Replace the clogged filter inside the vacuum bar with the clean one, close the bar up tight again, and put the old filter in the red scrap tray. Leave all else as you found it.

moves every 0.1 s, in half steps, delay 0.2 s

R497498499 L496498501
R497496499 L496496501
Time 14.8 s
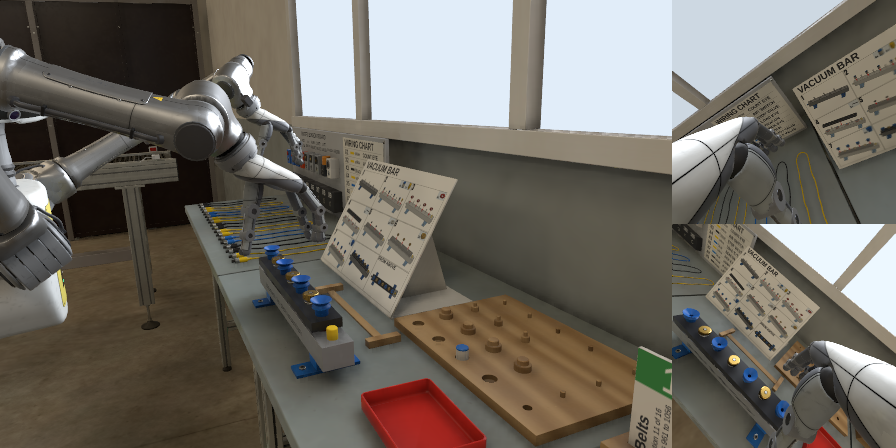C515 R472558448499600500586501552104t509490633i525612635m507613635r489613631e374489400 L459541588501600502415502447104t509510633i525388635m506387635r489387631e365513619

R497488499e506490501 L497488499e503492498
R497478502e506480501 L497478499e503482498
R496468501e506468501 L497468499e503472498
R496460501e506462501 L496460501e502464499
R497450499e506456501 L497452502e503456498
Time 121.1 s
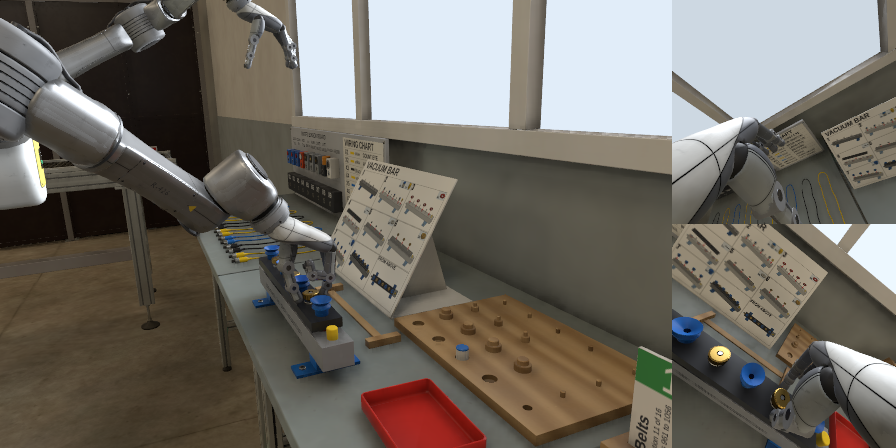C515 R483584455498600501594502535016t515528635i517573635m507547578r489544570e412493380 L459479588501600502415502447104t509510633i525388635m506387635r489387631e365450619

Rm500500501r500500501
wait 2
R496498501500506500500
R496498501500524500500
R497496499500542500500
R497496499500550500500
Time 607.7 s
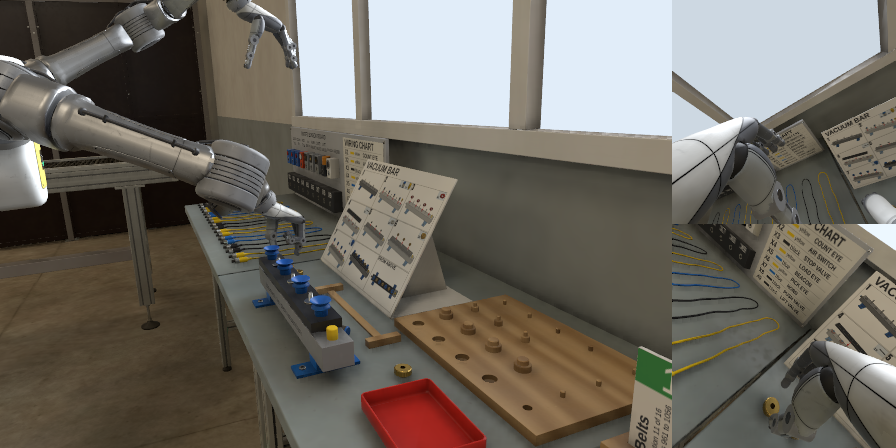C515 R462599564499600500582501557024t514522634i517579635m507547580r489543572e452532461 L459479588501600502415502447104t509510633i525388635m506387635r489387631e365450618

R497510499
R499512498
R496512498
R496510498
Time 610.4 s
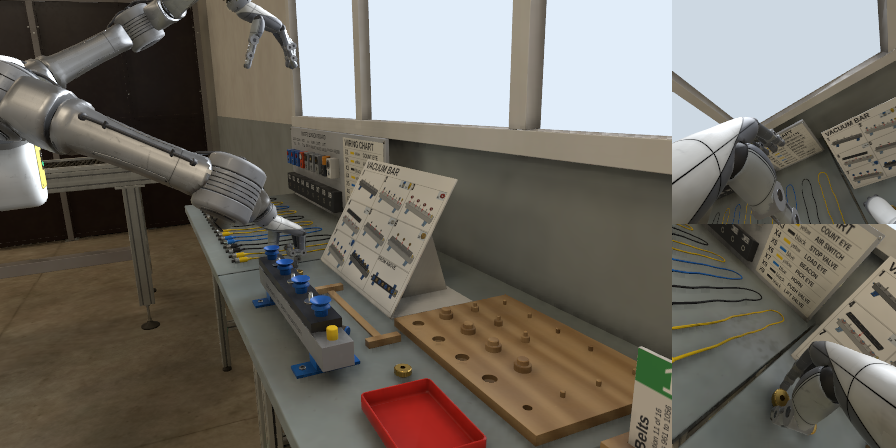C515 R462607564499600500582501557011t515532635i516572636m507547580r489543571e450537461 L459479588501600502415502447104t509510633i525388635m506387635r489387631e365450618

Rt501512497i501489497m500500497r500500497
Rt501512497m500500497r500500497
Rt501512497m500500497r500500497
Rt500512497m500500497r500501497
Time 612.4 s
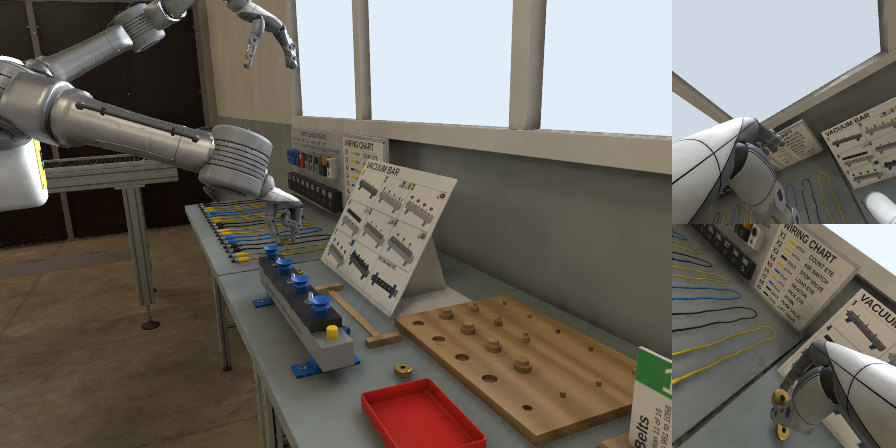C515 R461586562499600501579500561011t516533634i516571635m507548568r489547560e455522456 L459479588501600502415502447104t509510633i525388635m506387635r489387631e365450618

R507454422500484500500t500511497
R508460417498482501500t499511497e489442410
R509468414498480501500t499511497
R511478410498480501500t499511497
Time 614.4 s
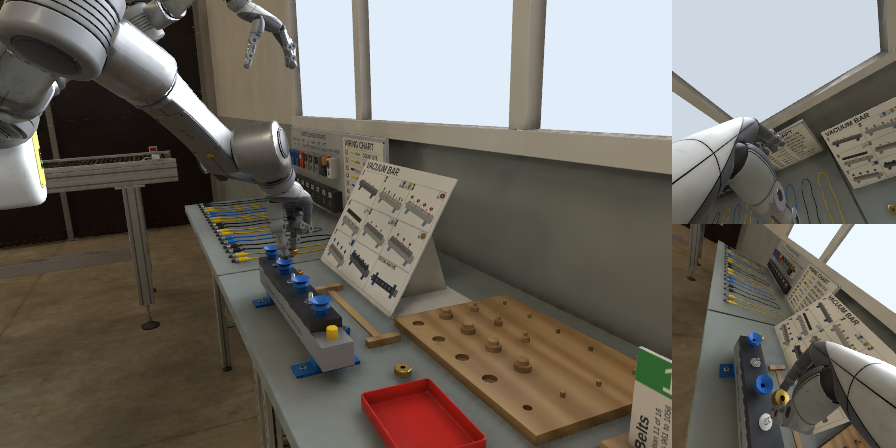C515 R472574483499600500535501594011t516533634i516571635m507548568r489547560e426478393 L459479588501600502415502447104t509510633i525388635m506387635r489387631e365450619

R496516498497500499500t498511496
R497508499t498511496
Rt498512497
Rt498511497
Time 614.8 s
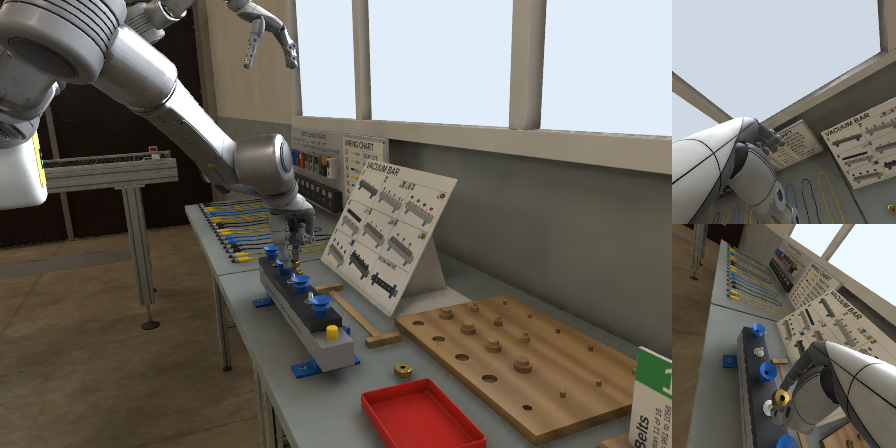C515 R473578481499600499535501594011t516533634i516571635m507548568r489547560e427480393 L459479588501600502415502447104t509510633i525388635m506387635r489387631e365450619

Rt498511497
Rt497511497
Rt497511497
Rt497511497
R496498501t497511497
Rt497511497
R496500501t497511497
R497500499t497511497
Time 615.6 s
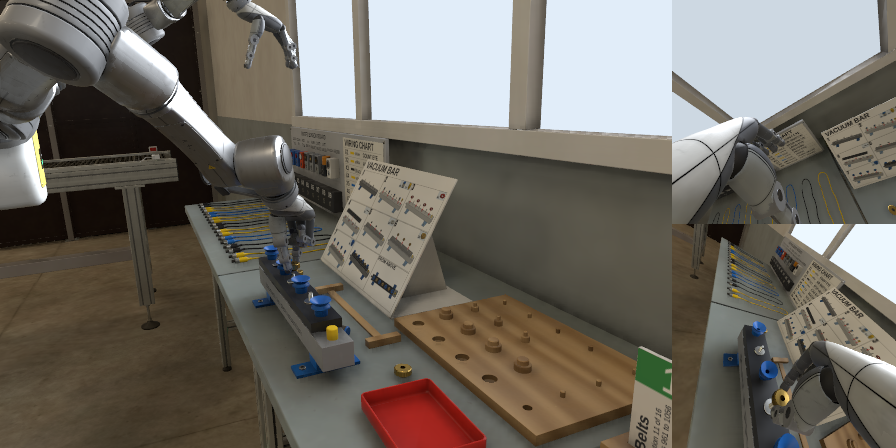C515 R473578481499600499535501594011t516533634i516571635m507548568r489547560e427480393 L459479588501600502415502447104t509510633i525388635m506387635r489387631e365450619

R496502498t497511497
R496502498t497511497
R494502499t497511497
R496502501t497511497
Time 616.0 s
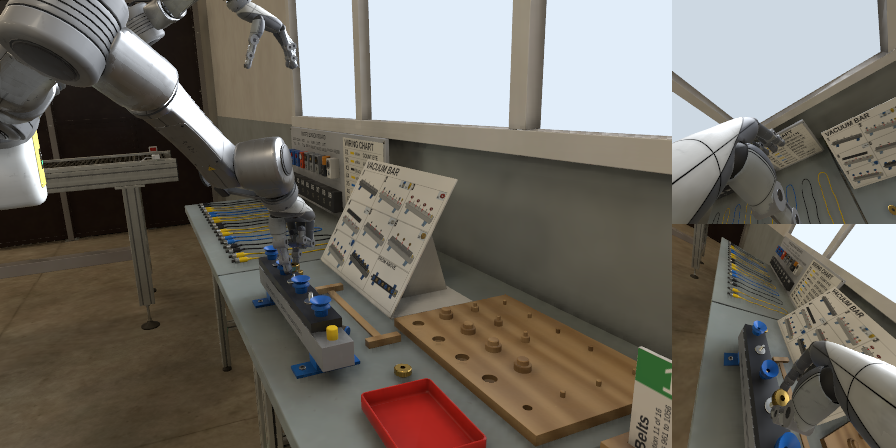C515 R473579480499600499535501594011t516533634i516571635m507548568r489547560e427480393 L459479588501600502415502447104t509510633i525388635m506387635r489387631e365450619

R496504501t497511497
R497506502t496511497
R497506502t496511497
R498504501t496511497
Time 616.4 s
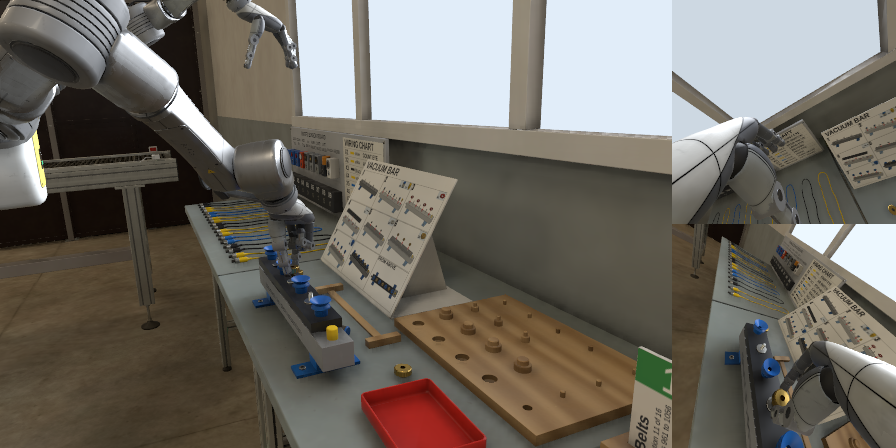C515 R473580480499600499535501594011t516533634i516571635m507548568r489547560e427481394 L459479588501600502415502447104t509510633i525388635m506387635r489387631e365450619

R497504499t496511497
R496504501t496511497
R496504501t496511497
R496504501t496511497
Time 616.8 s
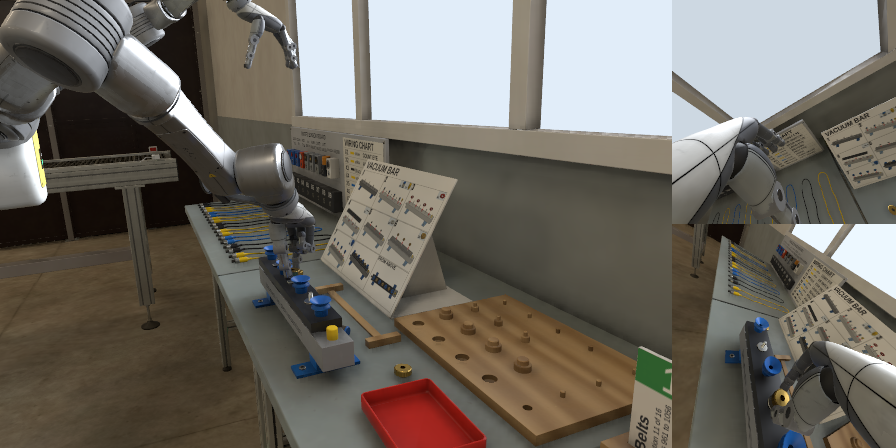C515 R473582480499600499535501594011t516533634i516571635m507548568r489547560e427481394 L459479588501600502415502447104t509510633i525388635m506387635r489387631e365450619

R496496501t496511497i502488497
Rt496511497
Rt496511497
Rt496511497
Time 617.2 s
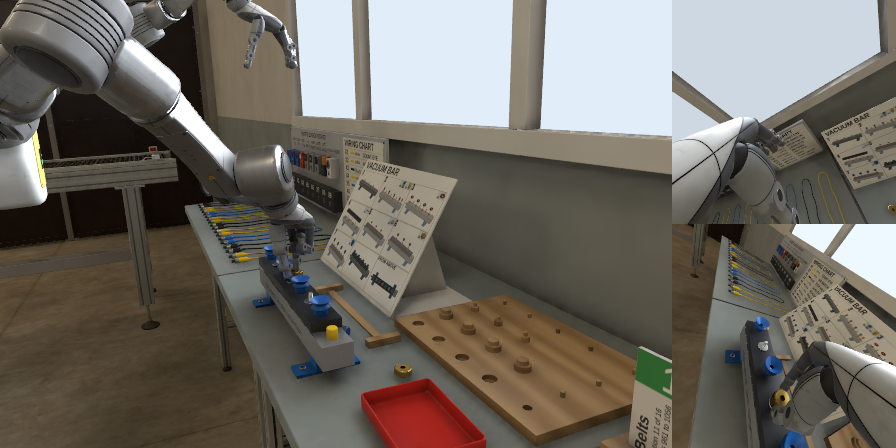C515 R473582480499600499535501594011t516533634i517571635m507548568r489547560e427482394 L459479588501600502415502447104t509510633i525388635m506387635r489387631e365450619

Rt496511497
Rt496511497
Rt496511497
R496498501500508500500t496511497
R496500501500518500500t496511497
R496502501500532500500t496512497
R496502501500542500500t496511497
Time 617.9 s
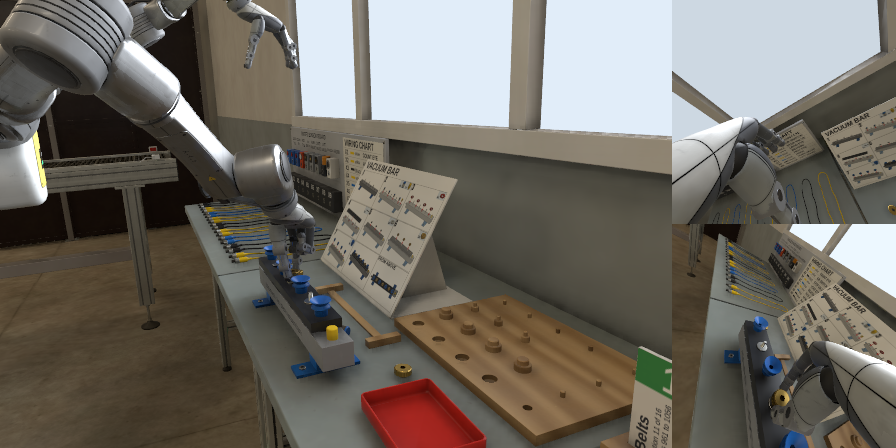C515 R473582480499600499540501592011t516532634i517571635m507548568r489547560e427482393 L459479588501600502415502447104t509510633i525388635m506387635r489387631e365450619

R496502501502552499500t496511497
R496502501502560499500t496511497
R496502501500566500500t496511496
R497502499500570500500t496511497
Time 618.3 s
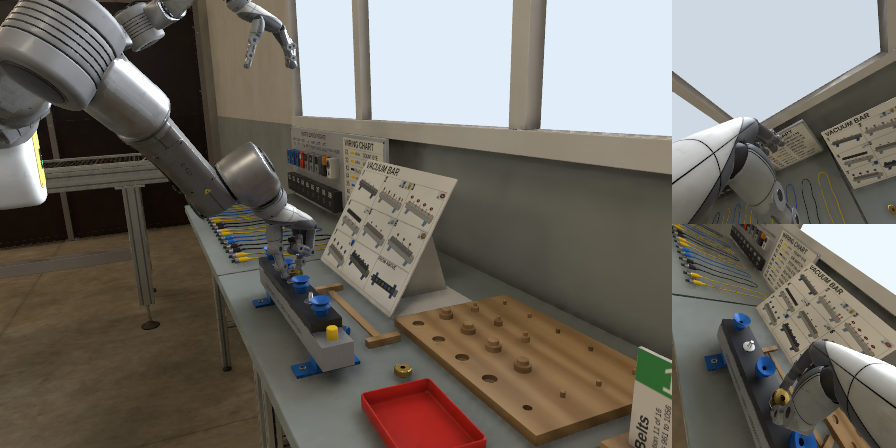C515 R473582480499600500569501572011t516533634i517571635m507548568r489547560e425487391 L459479588501600502415502447104t509510633i525388635m506387635r489387631e365450619

R497500499500574500500t496511497
R497500499499576498500t496511497
R496502501499576498500t496511497
R496502501499574498500t496511497
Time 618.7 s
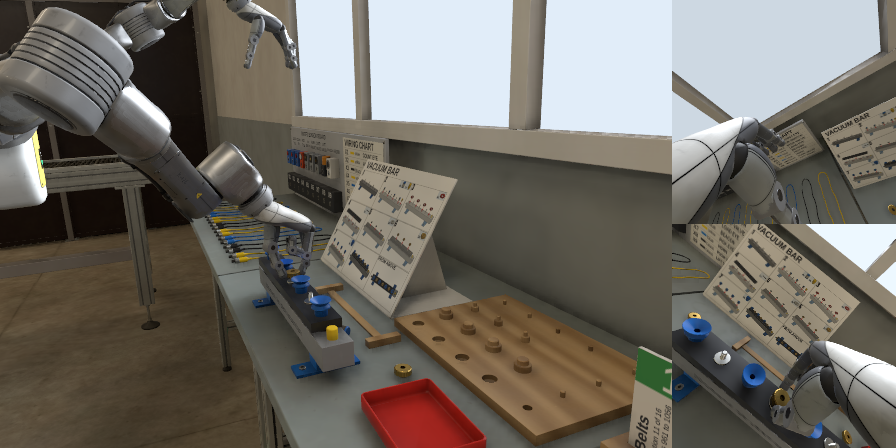C515 R473582481498600501596501529011t516532634i517571635m507548568r489547560e428495392 L459479588501600502415502447104t509510633i525388635m506387635r489387631e365450619

R496500498498572501500t496512497
R496500498498566501500t496511497
R494502499496558501500t496511497
R496500501496550501500t496511497
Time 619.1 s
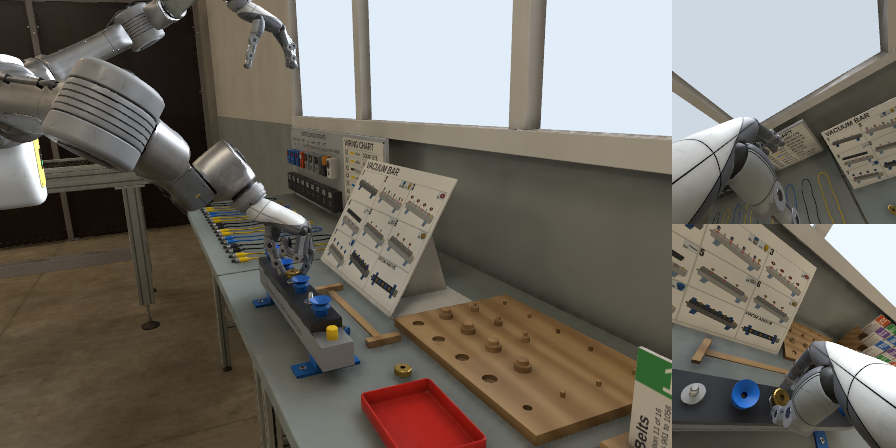C515 R473582481499600503598501480011t516532634i517571635m507548568r489547560e433507399 L459479588501600502415502447104t509510633i525388635m506387635r489387631e365450619

R496500501497540499500t496511497
R494500502498530501500t496511497
R494500502498518501500t496512497
Rt496511497
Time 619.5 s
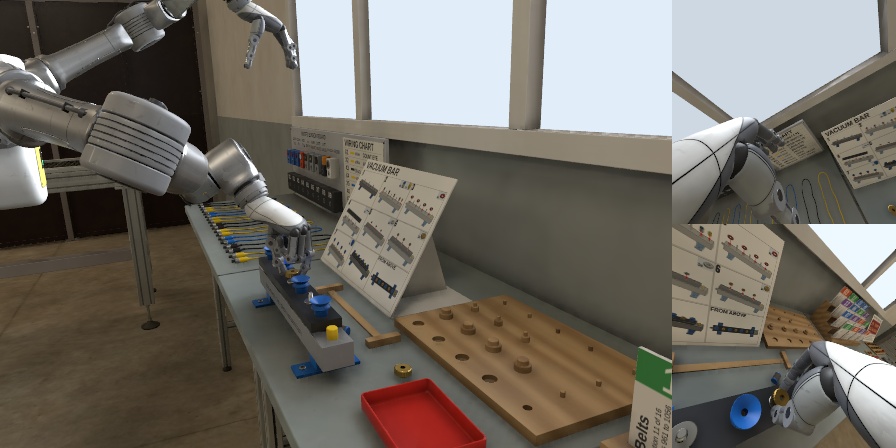C515 R473582481500600502588501452011t516533634i517571635m507548568r489547560e437514405 L459479588501600502415502447104t509510633i525388635m506387635r489387631e365450619

Rt496511497
Rt496511497
R497496499500500500500t496511497
Rt496511497
R496498501t496511497
Rt496511497
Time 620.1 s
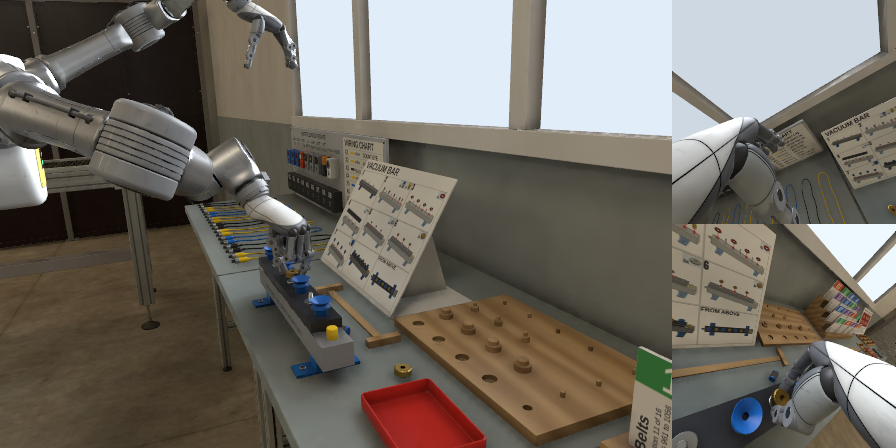C515 R473582481500600501586501449011t516533634i517571635m507548568r489547560e438515406 L459479588501600502415502447104t509510633i525388635m506387635r489387631e365450619

R497498499t496511497
Rt496511497
Rt496511497
Rt496511497
Rt496511497
Rt498506499i501494499
Rt500501500i500500501
Rt500499500i500501500
hold
Rt500499499i500501499
Rt500499500
Rt499495500i500505500m500500501
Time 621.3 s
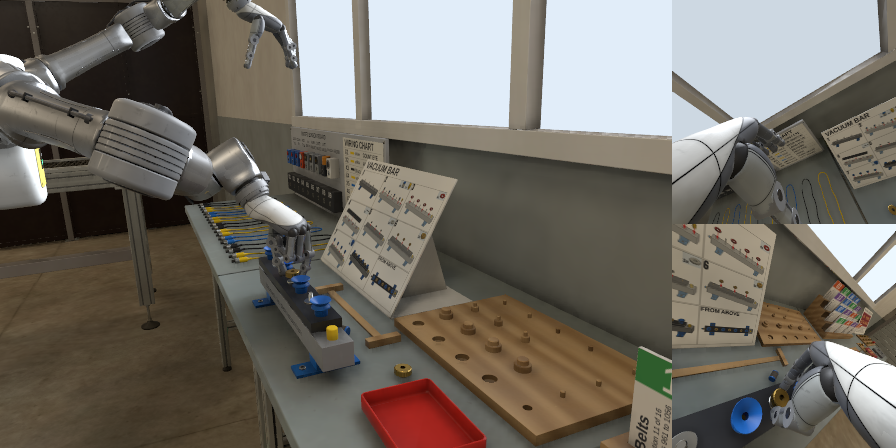C515 R473582481500600501586501449014t515530634i517573635m507548568r489547560e438515406 L459479588501600502415502447104t509510633i525388635m506387635r489387631e365450619

Rt499494500m500499506r500498505
Ri499503500
Rm500500506r500499506
R497498502500492500500m500500506r500499506
R494500502500478500500m500500506
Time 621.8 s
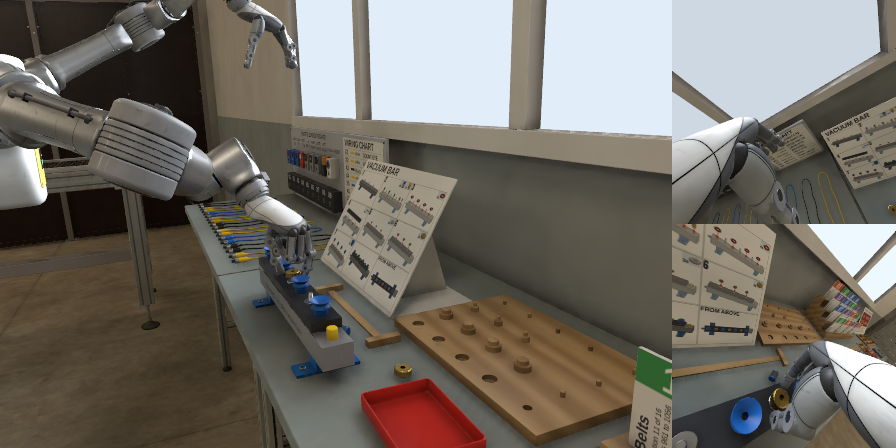C515 R473582481500600501586501449021t514525634i516577635m507547573r489545565e438515406 L459479588501600502415502447104t509510633i525388635m506387635r489387631e365450619

R494500502500460500500m500500502r500499504
R496500501500444500500m500500502
R497498499500430500500
R497498499502418499500
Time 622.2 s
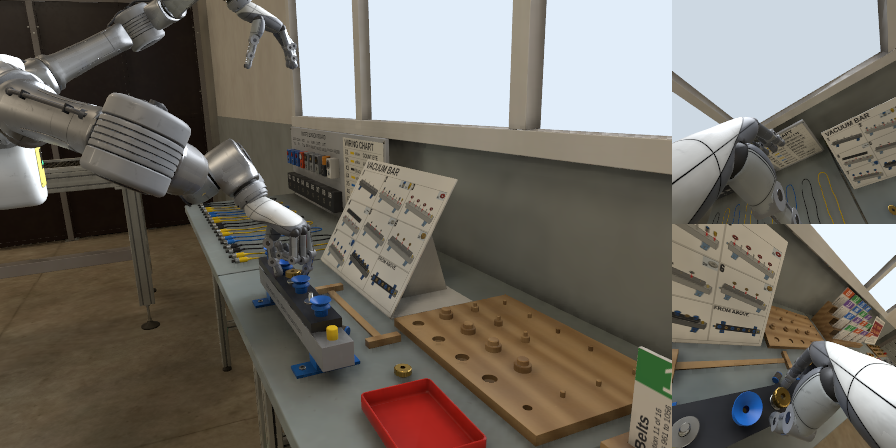C515 R473583481499600501594501467022t514524634i516577635m507547579r489544571e435511401 L459479588501600502415502447104t509510633i525388635m506387635r489387631e365450619

R497496499502410499500
R497496499502404499500
R497496499503404501500
R499498498503406501500
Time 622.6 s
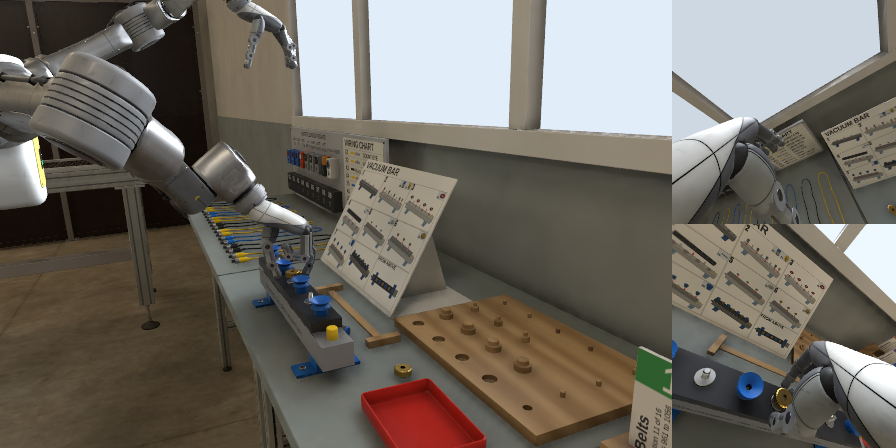C515 R473583481499600499597501525022t514524634i516577635m507547580r489544571e428498392 L459479588501600502415502447104t509510633i525388635m506387635r489387631e365450619

R499496498503412501500
R499496498503420501500
R500496500503436501500
R501498502503450501500
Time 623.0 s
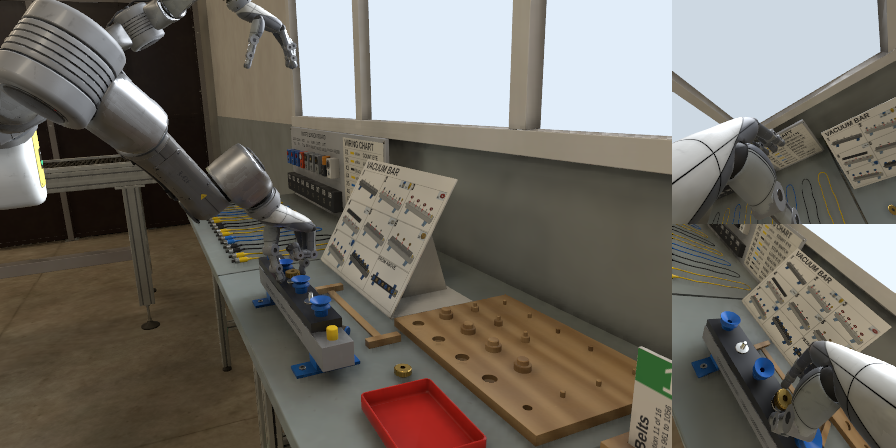C515 R472583481499600498562502578022t514524634i516577635m507547580r489544571e425488391 L459479588501600502415502447104t509510633i525388635m506387635r489387631e365450619

R501498502501468502500
R498498501500486500500
hold
R496498501
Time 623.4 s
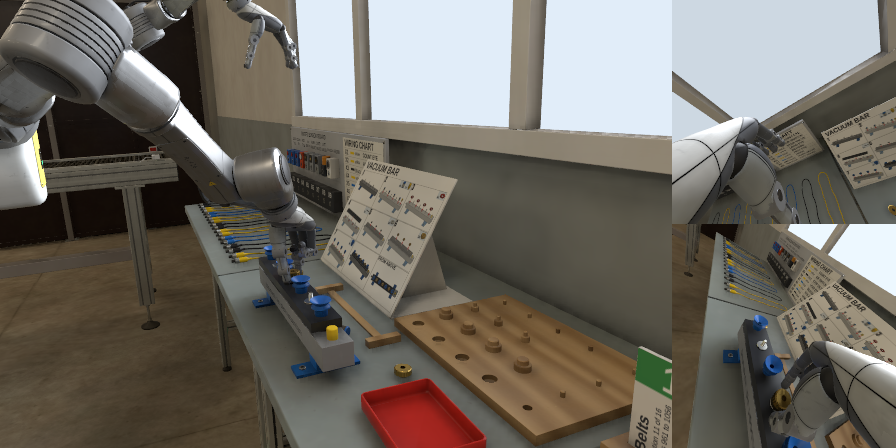C515 R473583481499600500535501594022t514524634i516577635m507547580r489544571e428484393 L459479588501600502415502447104t509510633i525388635m506387635r489387631e365450619

hold
Rt500503500i500497500
Rt501504500i500496500
Rt501504500i500496500
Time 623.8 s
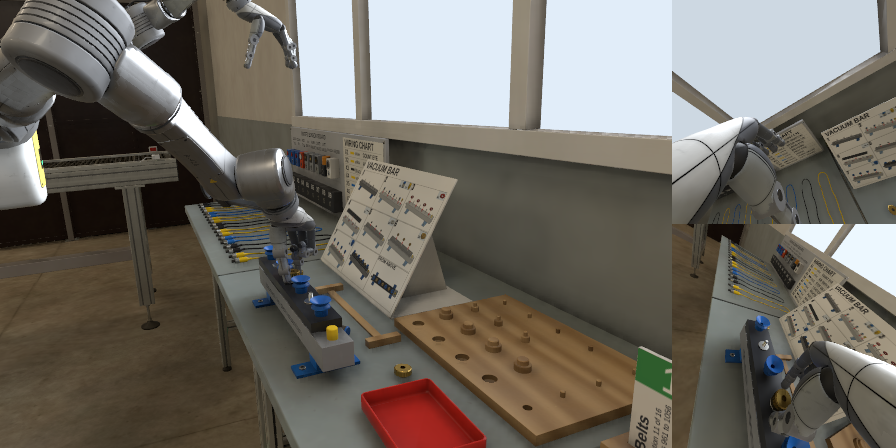C515 R473583481499600499535501594022t514524634i516577635m507547580r489544571e428484393 L459479588501600502415502447104t509510633i525388635m506387635r489387631e365450619

Rt501504500i500496500
Ri500496500
Rt500499500i500496500
Ri500496500
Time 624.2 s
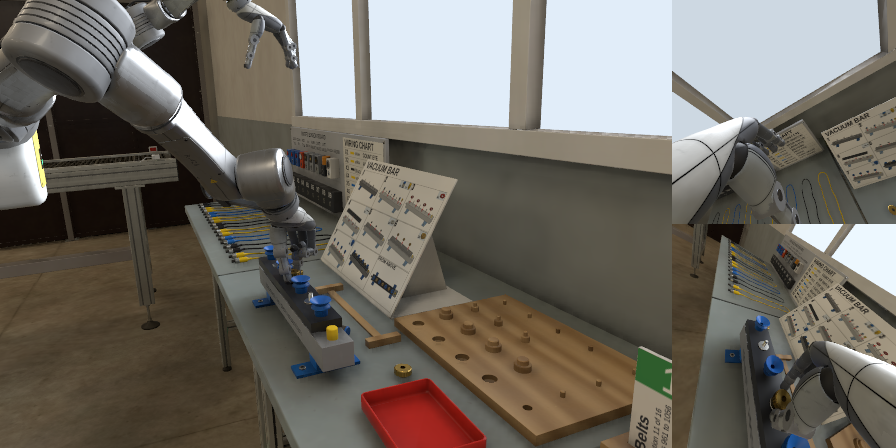C515 R473583481499600499535501594015t515529634i516573635m507547580r489544571e428484393 L459479588501600502415502447104t509510633i525388635m506387635r489387631e365450619

Ri500498500
Rt500505499i500496499r500500499
Rt501509499i501493498m500500497r500500497
R496500501t501512498i502490497
Rt501511498i502490497m500500496r500500497
Rt501511497i502489497m500500497r500500497
R497500502t500511497m500500497r500500497
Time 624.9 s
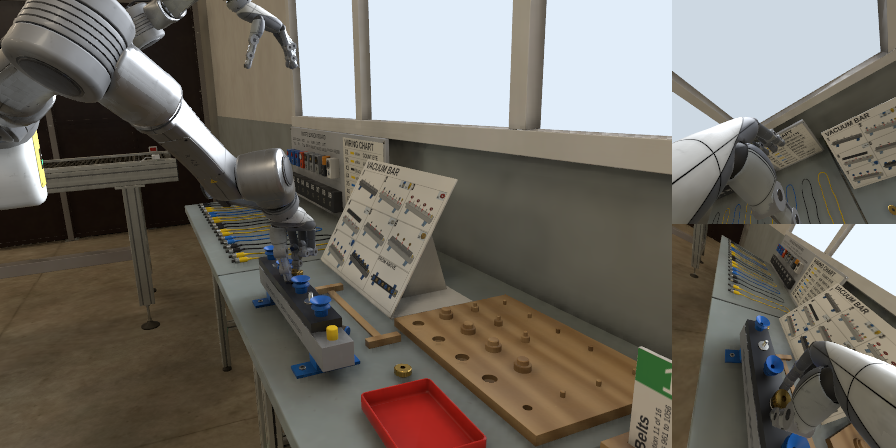C515 R473584481499600499535501594012t515530634i517569635m507547577r489544569e428484393 L459479588501600502415502447104t509510633i525388635m506387635r489387631e365450619

Rt501511497i501489497m500500497r500500497
R496500501t501511497m500500497r500501497
R496500501500506500500t501511497m500500497r500501497
R497500499500520500500t501511497m500500497r500501497
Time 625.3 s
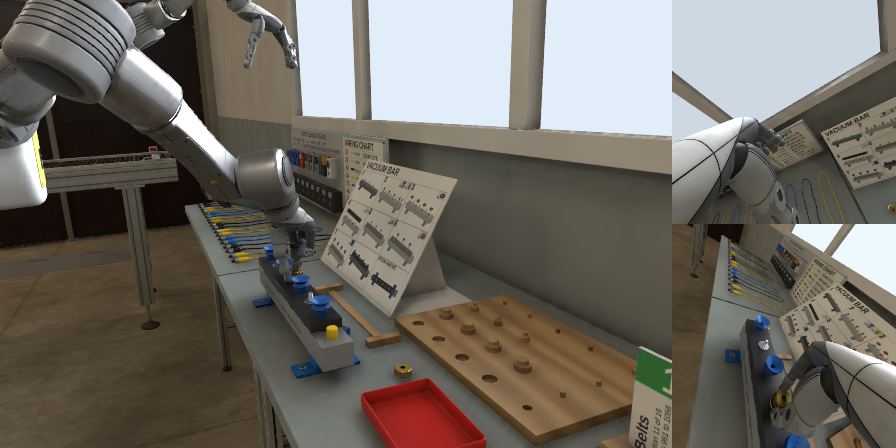C515 R473584481499600499535501594012t515530634i517568635m507547573r489544565e428484394 L459479588501600502415502447104t509510633i525388635m506387635r489387631e365450619

R496500501500538500500t501511497m500500497r500501497
R496500501500556500500t501511497m500500497
R496500501500572500500t501511498m500501498r500501499
R496500501502584499500t501511498
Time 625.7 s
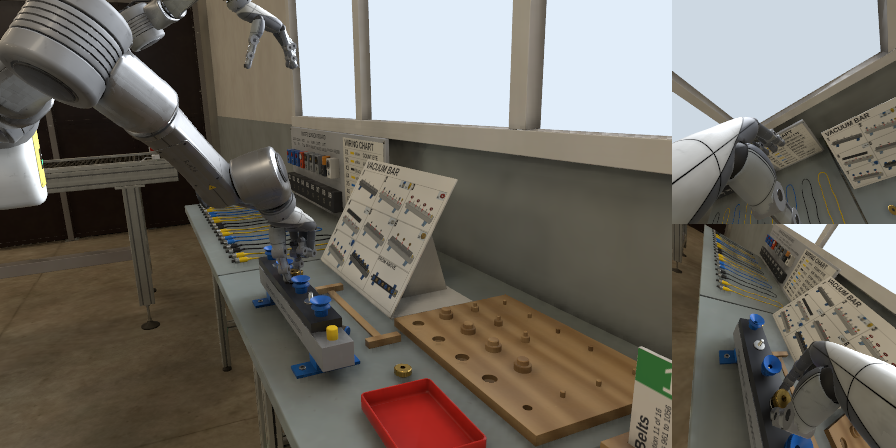C515 R473584481499600499551502586012t515530634i516569635m507547570r489546561e426488391 L459479588501600502415502447104t509510633i525388635m506387635r489387631e365450619

R496500501501592497500t501511498
R496500501501596497500t501510497
R497500502500596500500t501510497i502489497
R497500502500594500500t500510498
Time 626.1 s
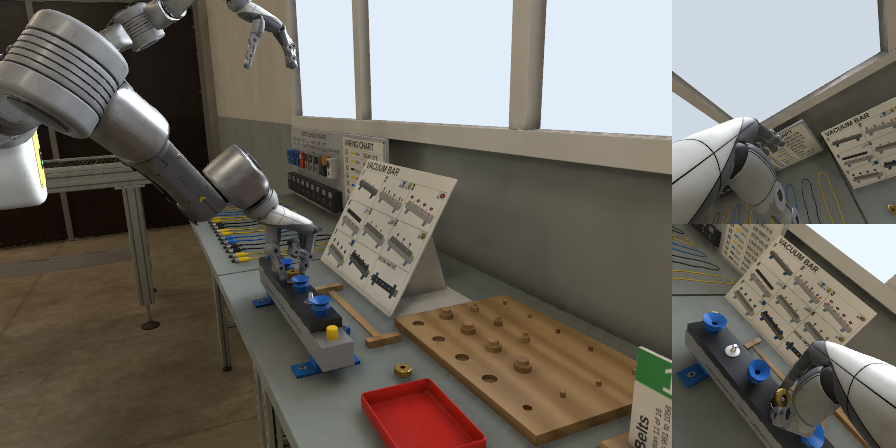C515 R473584481499600500591501542012t515531634i516569635m507548568r489546560e427498391 L459479588501600502415502447104t509510633i525388635m506387635r489387631e365450619

R494500502497588499500t500510498
R494500502497580499500t500510498
R494500502497566499500t500510498
R495500503497552499500t500509498
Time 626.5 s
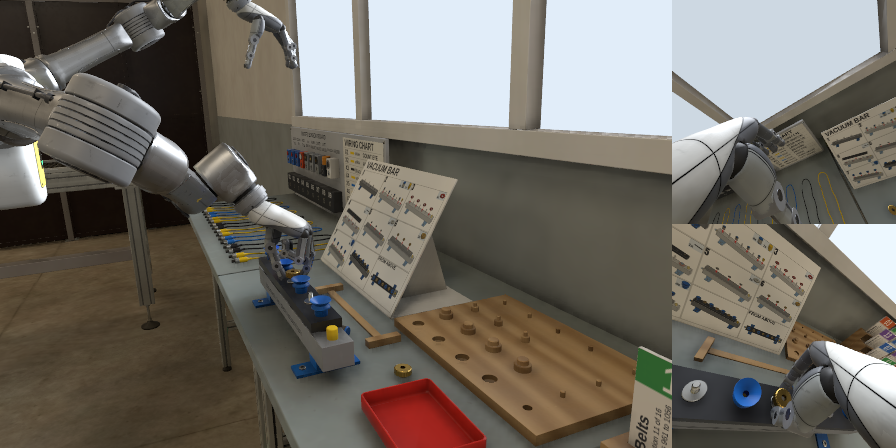C515 R473584481499600502598501480012t515531634i517570635m507548568r489546560e433514400 L459479588501600502415502447104t509510633i525388635m506387635r489387631e365450619

R495500503497534499500t500509498
R494502502498516501500t500509498
Rt500509498
R496500501t500508498
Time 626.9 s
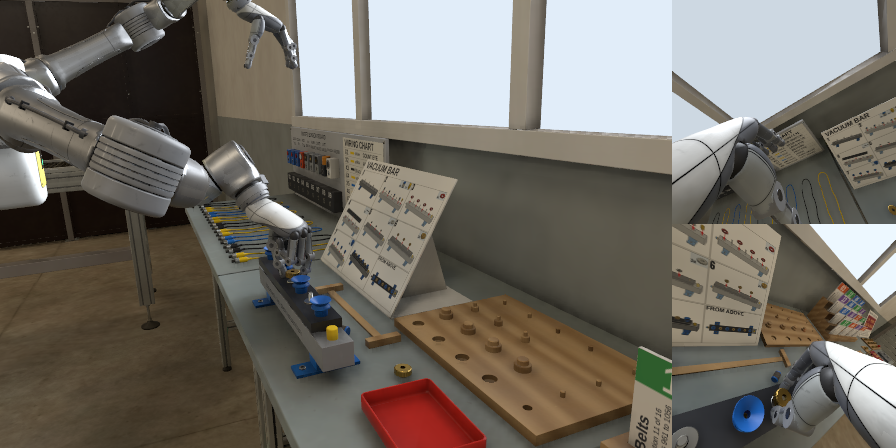C515 R474584481500600502587501450011t515532634i517570635m507548568r489546560e436521406 L459479588501600502415502447104t509510633i525388635m506387635r489387631e365450619

Rt500508498
R498498501500500500500t500508498
Rt500508498
R496498501t500508498
Rt500509498
R498498501t500509498
Rt500509498
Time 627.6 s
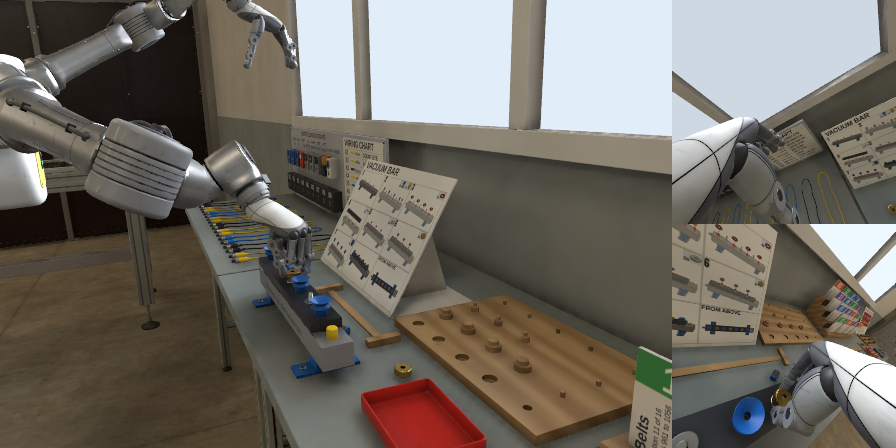C515 R474584481500600502586501450011t515532634i517570635m507548568r489546560e436520406 L459479588501600502415502447104t509510633i525388635m506387635r489387631e365450619

Rt500509498i502487497
Rt500509498i501488497
Rt500507498i501492498
Rt500502499i500498499
Rt500499500i500501500
hold
Rt500499500i500501500
Rt500499500
Rt499497500i500503500
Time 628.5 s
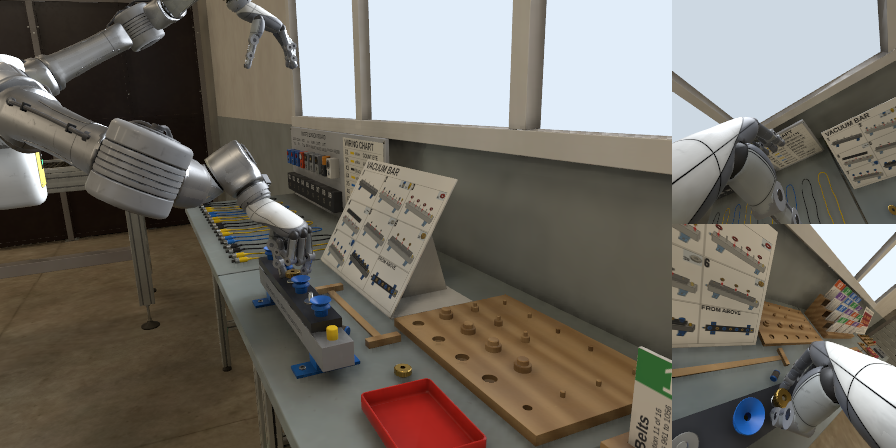C515 R474584481500600502586501450015t515529634i516572635m507548568r489546560e436521406 L459479588501600502415502447104t509510633i525388635m506387635r489387631e365450619

Rt499496500i500505500m500499504r500499503
Rt499496500m499499506r500499506
Rm499500506r500499506
R497498499500496500500m499500507r500499506
R496498501500484500500m500500506r500499505
R494500502500470500500m500499504r500499504
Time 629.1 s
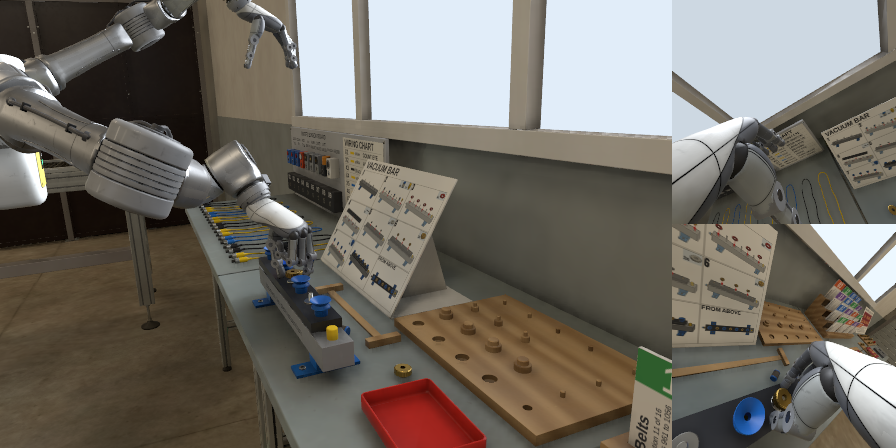C515 R474584481499600502586501450021t514525634i516577636m507548574r489545566e436520405 L459479588501600502415502447104t509510633i525388635m506387635r489387631e365450619

R494500502500452500500m500500502
R497500499500436500500m500500501
R496498498500422500500
R496498498502412499500m500500501e464422452
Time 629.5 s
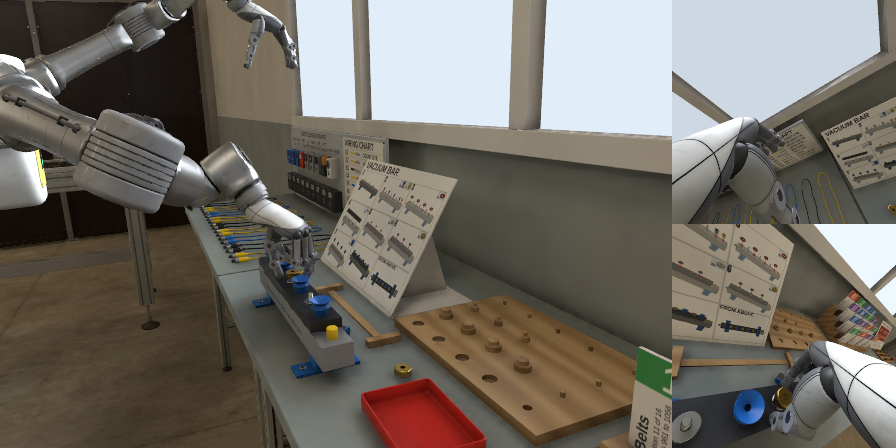C515 R473584481499600501596501473021t514525634i517577636m507547579r489544571e433514399 L459479588501600502415502447104t509510633i525388635m506387635r489387631e365450619

R497496499502406499500
R497496499503404501500
R496500498503404501500
R497498499503408501500
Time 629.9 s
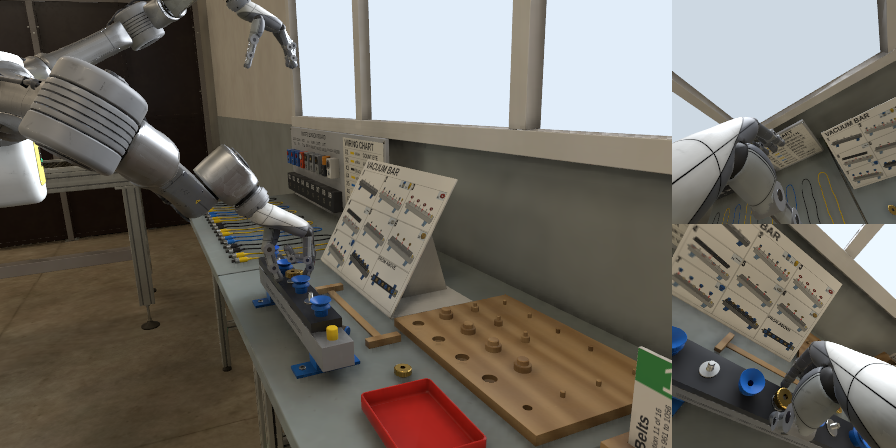C515 R473584481499600499594501535021t514525634i517577636m507547580r489544571e426499391 L459479588501600502415502447104t509510633i525388635m506387635r489387631e365449619

R497496499503418501500
R500496500503428501500i500499500
R500492500503444501500
R500490500503460501500
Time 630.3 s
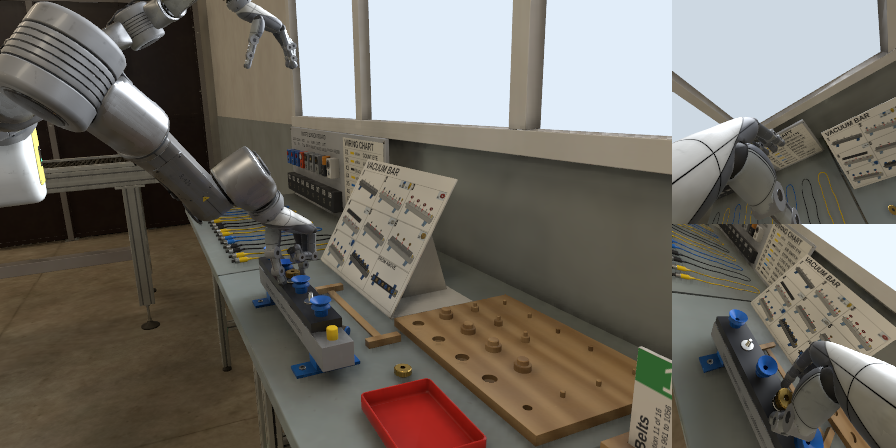C515 R473584481499600499556502583021t514525634i517577636m507547580r489544571e426488391 L459479588501600502415502447104t509510633i525388635m506387635r489387631e365449619

R496492501501480502500
hold
hold
hold
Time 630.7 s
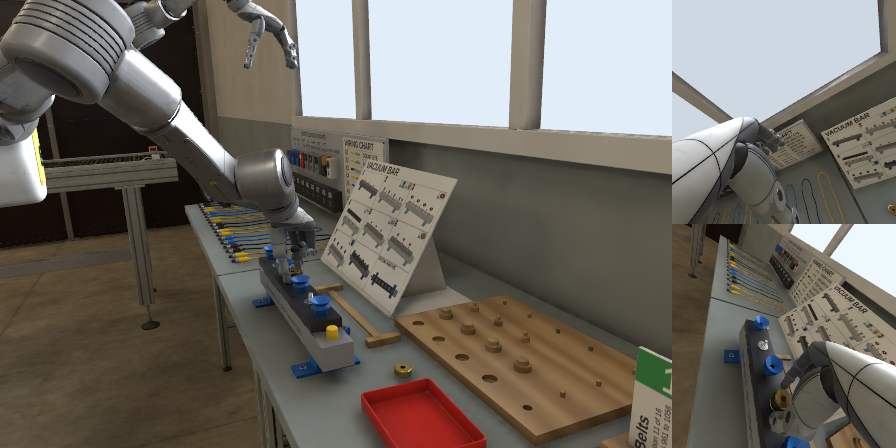C515 R473583481499600500535501594021t514525634i517577636m507547580r489544571e428484393 L459479588501600502415502447104t509510633i525388635m506387635r489387631e365449619

Rt500502500i499498500
Rt501505500i500495500
Ri500495500
Rt501504500i500494500
Rt500499500i500494500
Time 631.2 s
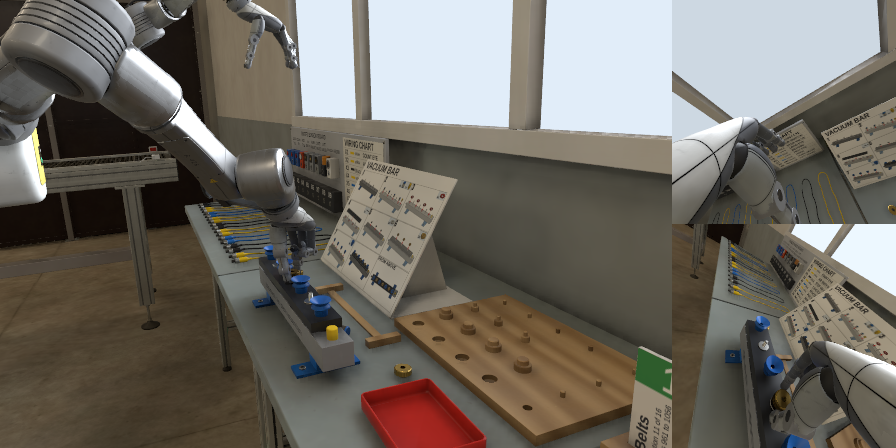C515 R473583481499600499535501594015t515528634i516573636m507547580r489544571e428484393 L459479588501600502415502447104t509510633i525388635m506387635r489387631e365449619

Ri500494500
Rt500502499i500497499
Rt501507499i501493498m500500498r500500499
R497498499499502498500t501509498i501492497m500500496r500500497
R497498499499514498500t500509499i501491498
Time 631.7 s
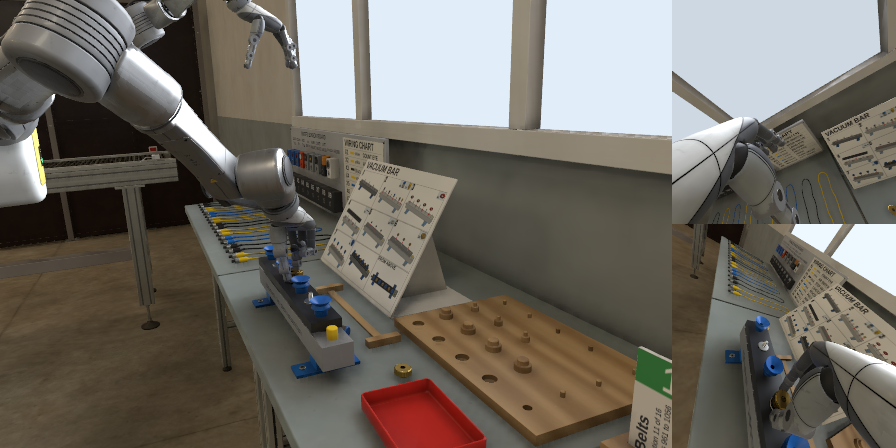C515 R473583481499600499535501594013t515529634i516569636m507547580r489544571e428484393 L459479588501600502415502447104t509510633i525388635m506387635r489387631e365449619

R496498501500530500500t500509498m500500497r500500497
R496500501500550500500t500509498i501490497m500500497r500500497
R496500501500564500500t501510498i502489497m500500497r500500497
R496498501502578499500t501510497i502488496m500500497r500500497
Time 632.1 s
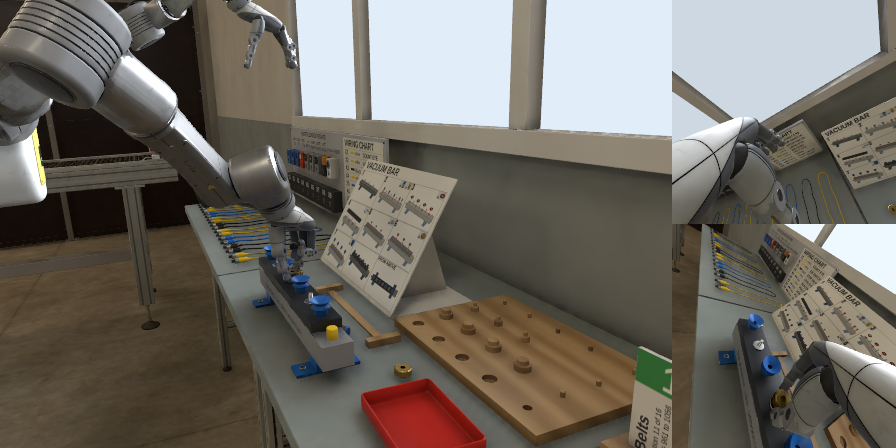C515 R473583481498600499553502585012t515530634i516569636m507547575r489544567e426487391 L459479588501600502415502447104t509510633i525388635m506387635r489387631e365449619

R496498501502588499500t501510497m500500497r500501497
R497498502501594497500t500510498m500500497r500501497
R497498502499596498500t500510498i501488497m500500497r500501497
R496498501499596498500t500510498m500500497e537580543
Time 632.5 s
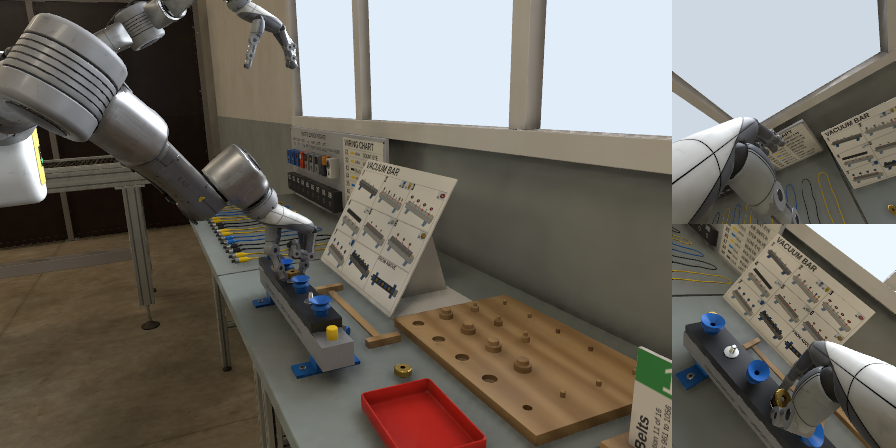C515 R473583481498600501591501541011t515531634i517569635m507547571r489545563e426498390 L459479588501600502415502447104t509510633i525388635m506387635r489387631e365449619

R494498502497592499500t500511497m500501498r500501498
R494498502497582499500t501510498m500501498
R494498502497572502500t500510498m500501499r500501499
R494498502497556502500t500509498
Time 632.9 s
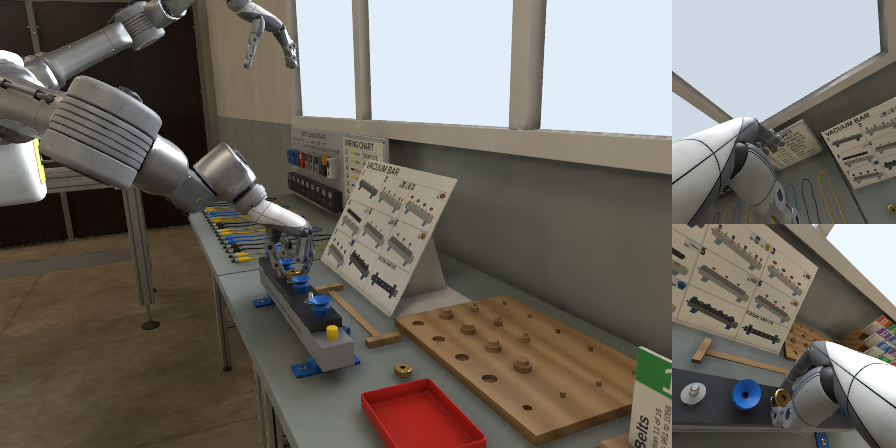C515 R474583481500600502598501478012t515531634i516570636m507548568r489546560e432513399 L459479588501600502415502447104t509510633i525388635m506387635r489387631e365449619

R494498502496540501500t500509497
R492498503497520499500t500509497
Rt500509498
R494498502498500501500t500509498
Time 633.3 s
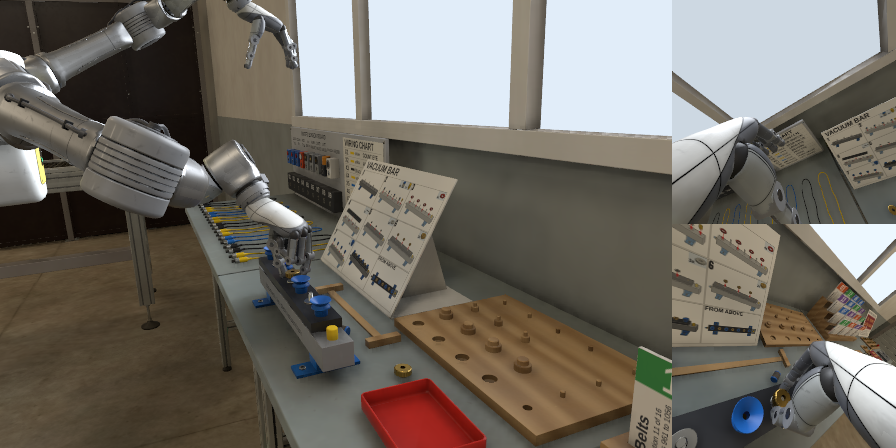C515 R474583481500600502586501450012t515531634i516570636m507548568r489546560e436521405 L460479588501600502415502447104t509510633i525388635m506387635r489387631e365449619

R494498502t500509498
R496498501500500500500t500509498
Rt500509498
Rt500509497i502487496
Rt500510497i502488496
